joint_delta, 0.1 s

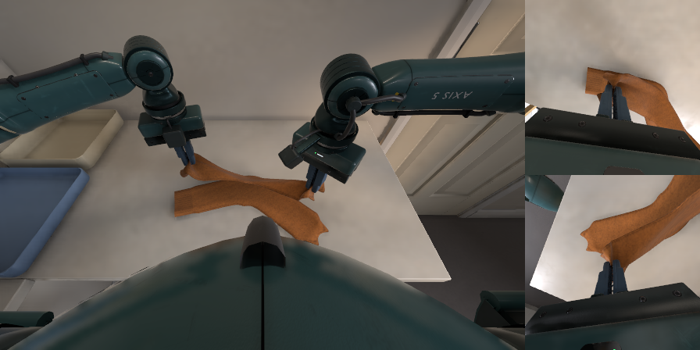R joints 99 38 -96 124 -84 86 -54, 347 -107 915, 0 0 -100, 66 75 0, 4. L joints 83 45 -79 112 88 -98 82, 422 173 912, 0 0 -100, 27 -96 0, 4. Torso joints 329. Base. Head 0 52. Camera 105 0 1251, 62 0 -78, 0 -100 0

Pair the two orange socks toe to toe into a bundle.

R484498488520477487522502 L482514493525486513510502 B500500500 E501499
